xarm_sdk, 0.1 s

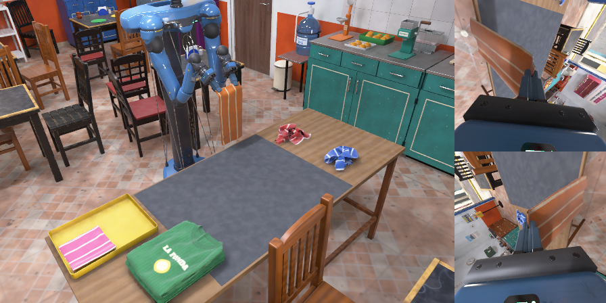R 494 -74 1176, 71 17 -68, -69 0 -72, 2. L 494 54 1174, 71 -18 -68, 69 -1 72, 2. Base. Camera 1931 -1208 1981, -64 53 -56, 65 76 -3
right.set_servo_cartesian([494.2, -73.8, 1175.7, -133.5, 7.1, -82.9])
right.set_gripper_position(20)
left.set_servo_cartesian([493.8, 54.3, 1174.3, 133.3, 6.9, 82.2])
left.set_gripper_position(21)
base.move(0.0, 0.0, 0.0)

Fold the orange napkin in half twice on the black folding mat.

right.set_servo_cartesian([494.5, -73.9, 1175.8, -133.6, 7.1, -82.9])
right.set_gripper_position(0)
left.set_gripper_position(1)
base.move(0.0, -0.1, 0.0)
